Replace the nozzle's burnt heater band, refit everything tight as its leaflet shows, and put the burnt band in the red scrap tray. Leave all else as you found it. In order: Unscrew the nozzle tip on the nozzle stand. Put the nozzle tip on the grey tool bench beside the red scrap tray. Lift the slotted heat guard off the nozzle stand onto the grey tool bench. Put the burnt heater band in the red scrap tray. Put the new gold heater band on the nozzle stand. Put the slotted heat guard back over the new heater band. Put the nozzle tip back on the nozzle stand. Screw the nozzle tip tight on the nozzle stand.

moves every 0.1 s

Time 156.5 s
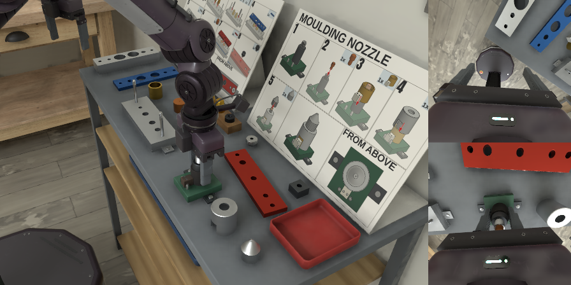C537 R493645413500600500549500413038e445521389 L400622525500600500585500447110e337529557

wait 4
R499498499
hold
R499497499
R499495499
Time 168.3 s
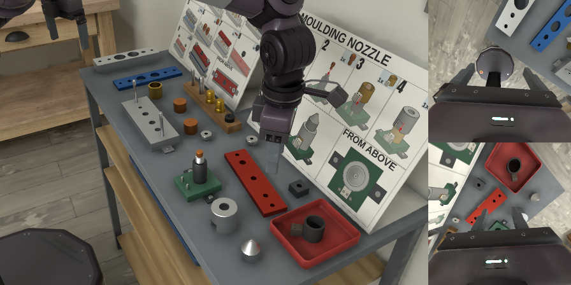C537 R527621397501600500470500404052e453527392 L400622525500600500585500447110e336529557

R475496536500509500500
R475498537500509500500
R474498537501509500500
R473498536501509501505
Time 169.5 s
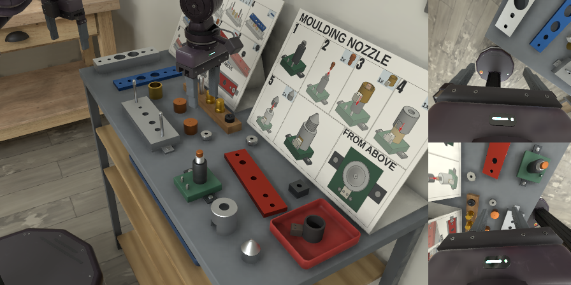C537 R493620448501600500433501426053e451526391 L400622525500600500585500447110e337529557

R474499537500509501500e513496519
R474499536500509500504e514498520
R474499536501509500500e514498522
R475500537501508500500
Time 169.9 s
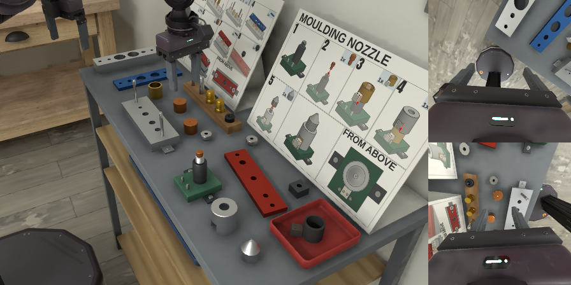C537 R483620463501600500424500435053e457524399 L400622525500600500585500447110e337529557

R475503537500508500500e517502529
R477506536500507500500
R478507536501506500500
R478508537501506500500
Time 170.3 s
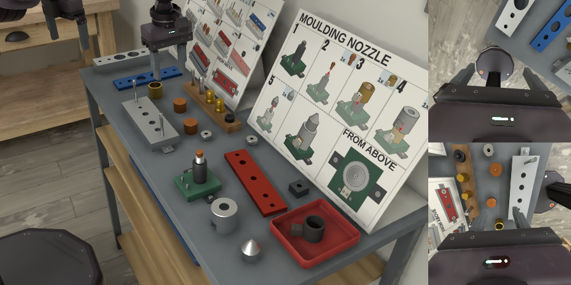C537 R472622481501600500417500445057e463523413 L400622525500600500585500447110e337529556

R478509537501506500500
R479509535501506500503
R481507532501505500500
R484506527501504500500
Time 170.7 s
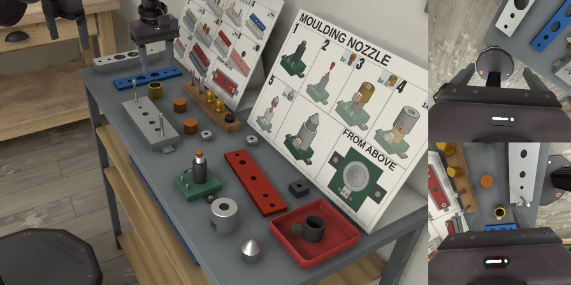C537 R463627497501600500412500453057e465520432 L400622525500600500585500447110e337529556

R489504519
R493502511501502500497
R496500505
R498499501500500500500
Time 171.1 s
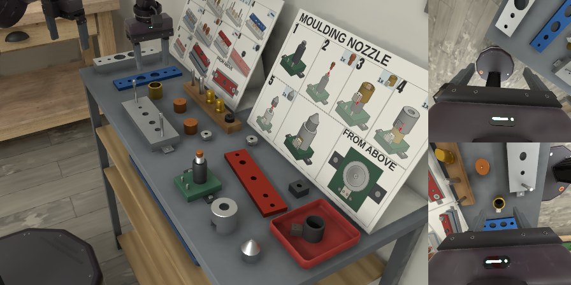C537 R460628503500600500410501456060e464520438 L400622525500600500585500447110e337529556

R499498500500500500507
R499499499
hold
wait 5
R500500499
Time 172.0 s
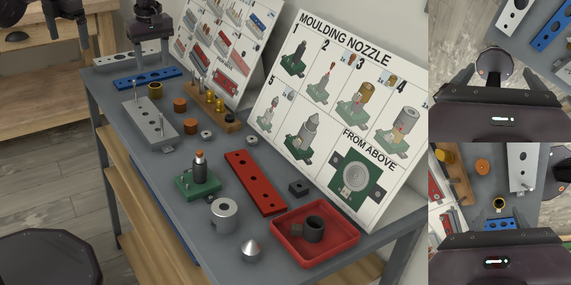C537 R460628503500600500410500456057e464520438 L400622525500600500585500447110e337529556

R501500499
hold
hold
hold
R498502500500501500503
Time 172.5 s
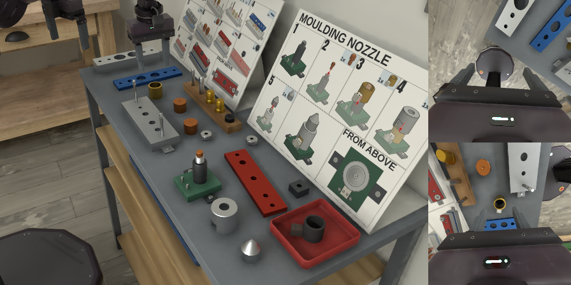C537 R460629503500600500410500456057e465520438 L400622525500600500585500447110e337529556

R498506500500503500500
R498510501500505500500
R498514502500507500497
R498518502500508500500
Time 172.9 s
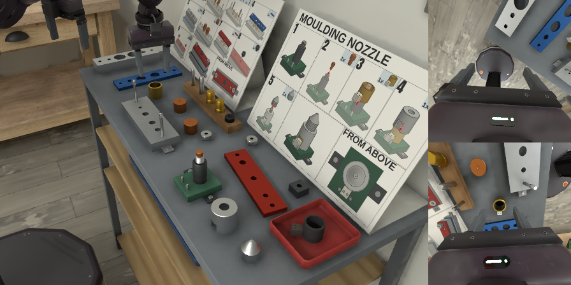C537 R460634504500600500407500464060e466522441 L400622525500600500585500447110e337529556

R497521501500507500500
R497521501500505500500
R499521500500502500494
R499519500
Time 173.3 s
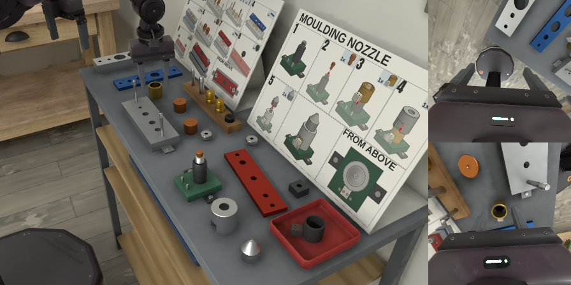C537 R460644504500600500405500469052e467527446 L400622525500600500585500447110e337529556

R499516499
R499512499
R499507500
R498503500
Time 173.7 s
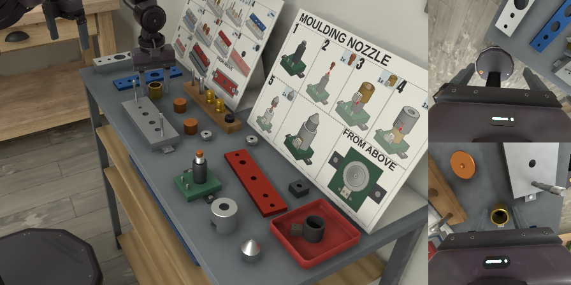C537 R460649504500600500405500469052e468529449 L400622525500600500585500447110e337529556

R498500500500500500503
hold
hold
R499499499501500500496
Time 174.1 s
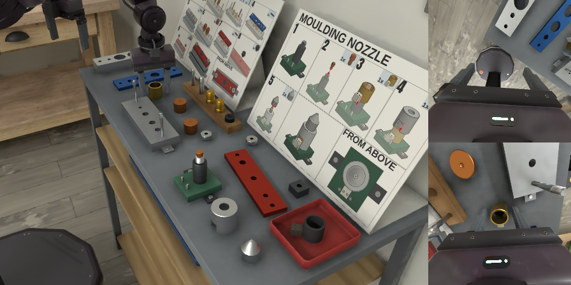C537 R460649504500600500405500469055e468530449 L400622525500600500585500447110e337529556

hold
hold
R499499500500500499506
hold
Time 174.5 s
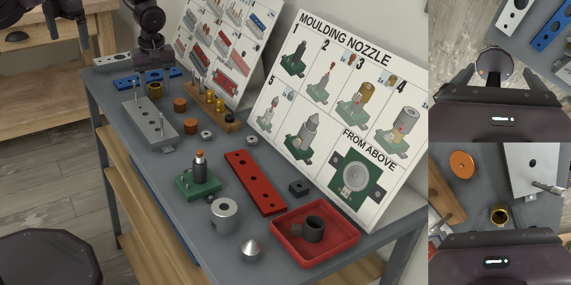C537 R460649504500600501405500469050e468530448 L400622525500600500585500447110e337529556

hold
R498499499500500500494
hold
hold
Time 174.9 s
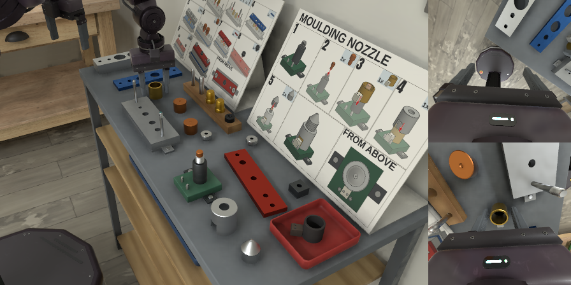C537 R460649504500600501405500469051e468530448 L400622525500600500585500447110e337529556

hold
hold
R499499500500500500494
hold
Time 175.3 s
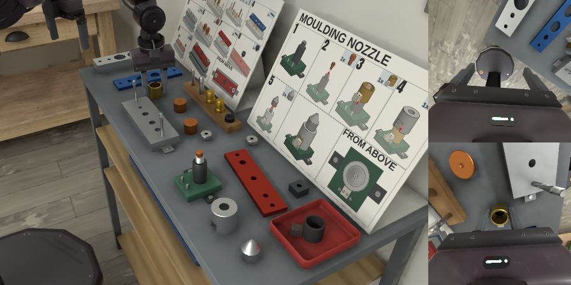C537 R460649504500600501405500469039e468530448 L400622525500600500585500447110e337529556

R499499499500500500494
hold
hold
hold
R499499500500500500494
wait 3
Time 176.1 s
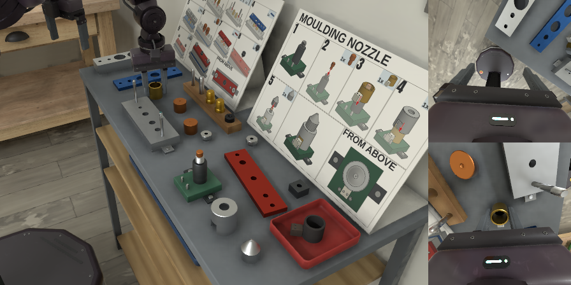C537 R460649504500600500405500469038e468530448 L400622525500600500585500447110e337529556

R498494500
R498488500
R499480500
R499473499
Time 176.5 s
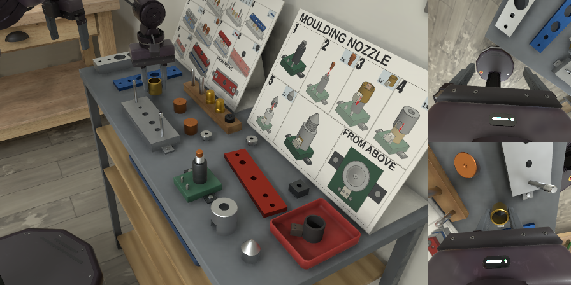C537 R460646504500600501405500469038e468527446 L400622525500600500585500447110e337529556

R499466499499500499500
R499463498
R502467494500496500500
R506473486500492500500
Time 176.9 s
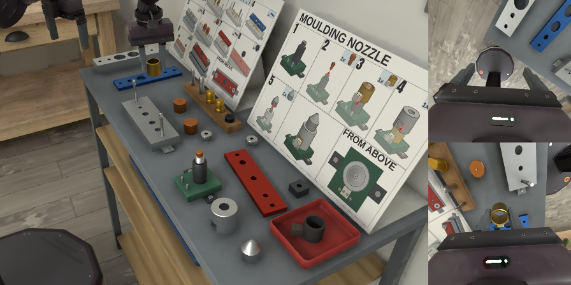C537 R460630503500600500406500467038e465521438 L400622525500600500585500447110e337529556

R510478478500489500500
R512483473499486500500
R513485471499484500500
R512487471500484500500
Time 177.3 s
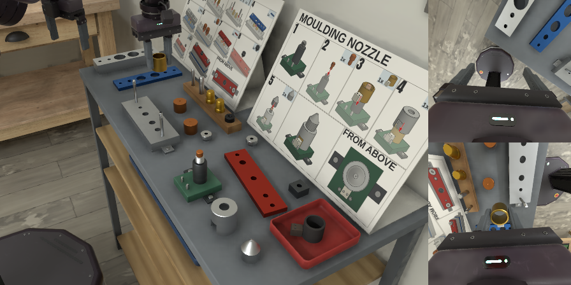C537 R466622492500600500415500448038e464520424 L400622525500600500585500447110e337529556

R510492472500484499500
R509496473499484499500
R509498473499484500500
R508498473500484500500
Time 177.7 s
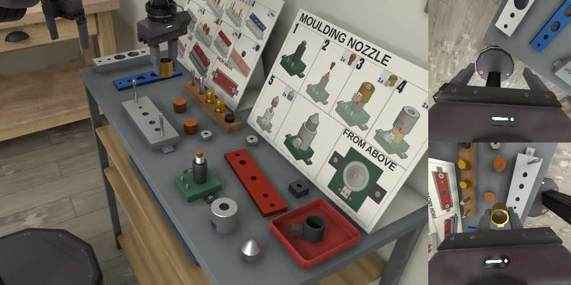C537 R471620480500600500430500428038e462523411 L400622525500600500585500447110e337529556

R508499473500484499500
R507499472499484499500
R507498472499484500500e488496483
R508498473500484500500
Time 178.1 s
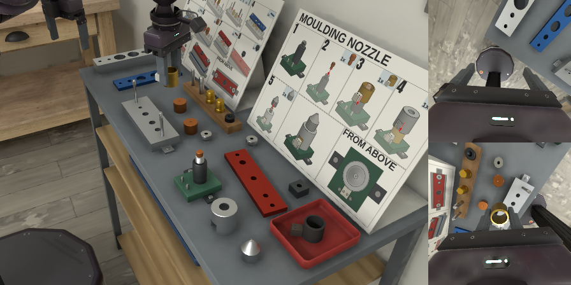C537 R475620468500600500450500413038e457525400 L400622525500600500585500447110e337529557

R508499473500485500500
R507499473500484500500
R508499473499484499500
R508499473499484499500
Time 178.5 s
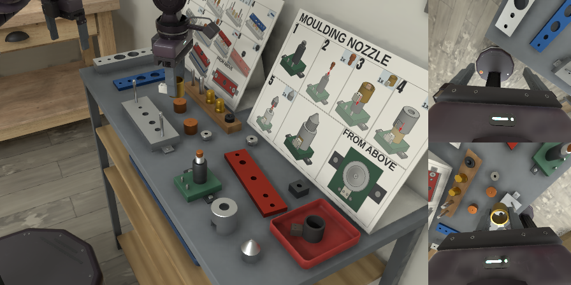C537 R479620456500600500473500404038e450520394 L400622525500600500585500447110e337529557

R508498473500484500500
R508498473500484500500
R507498473500485500500
R507498473500485500500
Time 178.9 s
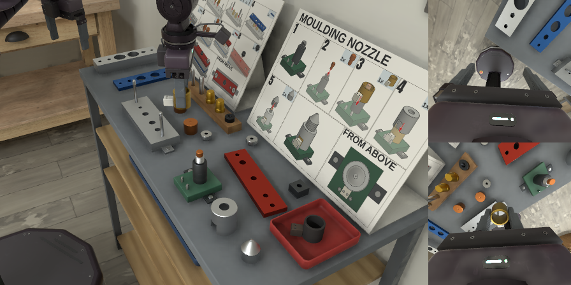C537 R483620444500600500497500400038e442515390 L400622525500600500585500447110e337529557

R508499473500484500500
R508499473500484500500
R508499471500484499500
R509500469500484499500e492497497
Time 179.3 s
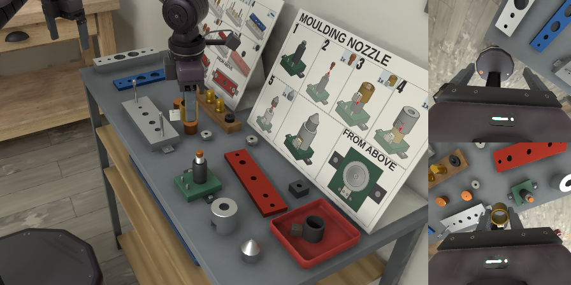C537 R487620431500600500522500402038e436511389 L400622525500600500585500447110e337529557

R509500467500484500500e494502494
R509500465500485500500
R507502469499487500500
R505504477499490500500
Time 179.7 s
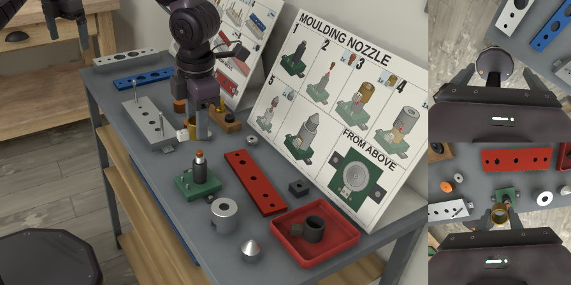C537 R492621417500600500543500410038e433511388 L400622525500600500585500447110e337529557

R502506487500494500500
R500506494500497499500
R499504497
hold
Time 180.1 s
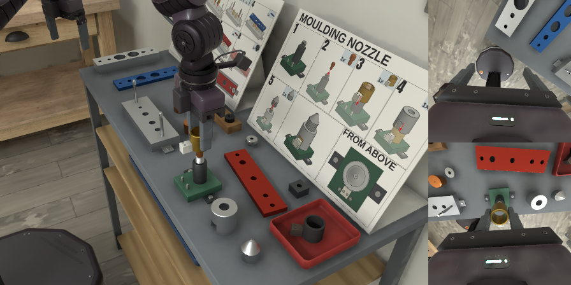C537 R493623413500600499549499413038e434511388 L400622525500600500585500447110e337529557

hold
hold
R498500500
R498502499
R498505499
